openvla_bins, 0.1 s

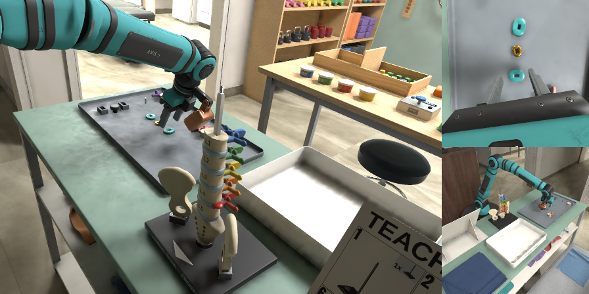R -156 -83 997, -41 64 65, 57 -38 73, 54. Camera 1268, 10 -85 -52

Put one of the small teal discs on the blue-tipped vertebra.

128 133 132 128 128 128 126
